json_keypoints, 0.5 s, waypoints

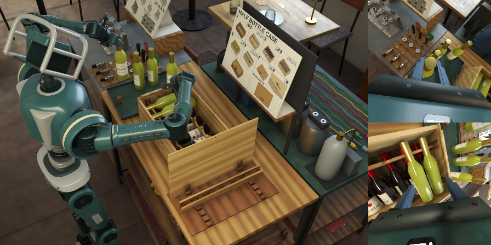R 548 -41 233, 6 54 -84, 19 82 54, 78. L 483 342 340, 64 26 -72, 38 -92 1, 26. Base. Camera -240 -1199 1483, 41 56 -72, 81 -59 0
{"right": {"points": [541.4, -106.8, 333.3, 538.9, -81.4, 206.3, 557.5, -1.5, 259.5]}, "left": {"points": [406.2, 310.7, 426.2, 492.1, 320.5, 339.8, 474.4, 363.2, 339.4]}, "base": [0.0, 0.0, 0.000]}

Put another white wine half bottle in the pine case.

{"right": {"points": [542.7, -92.2, 469.8, 501.4, -51.2, 353.0, 574.7, 8.1, 392.8]}, "left": {"points": [392.7, 233.3, 506.9, 491.2, 226.6, 436.3, 477.0, 257.1, 422.8]}, "base": [0.1, 0.1, 0.000]}
